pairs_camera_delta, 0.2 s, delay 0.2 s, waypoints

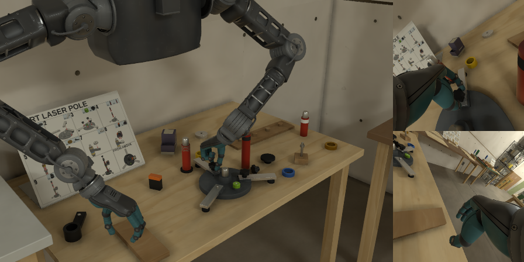R -184 255 1077, 2 91 42, 99 4 -15, 48, tips 15 15 124, 21 78 126, 4 78 125, -12 79 121. L 63 121 1521, 3 91 42, 80 23 -55, 10, tips 3 -27 125, 29 -61 125, 7 -44 70, -10 -42 61. Base. Camera 805, -2 -91 -42

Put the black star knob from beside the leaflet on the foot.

R: position x=-1 y=+1 z=-1 rotation rx=-0.2 ry=+0.3 rz=+0.1 grip=-1 thumb thumb_x=+0 thumb_y=-1 thumb_z=+0 index index_x=+0 index_y=+0 index_z=+0 ring ring_x=+0 ring_y=-1 ring_z=+0 | L: position x=-3 y=+0 z=+0 rotation rx=+0.0 ry=+0.0 rz=+0.2 grip=-1 thumb thumb_x=-8 thumb_y=+0 thumb_z=+0 index index_x=+5 index_y=-1 index_z=+0 middle middle_x=+0 middle_y=+0 middle_z=+0 ring ring_x=+0 ring_y=+0 ring_z=+0 | base forward=+0 left=+0 turn_left=+0.0
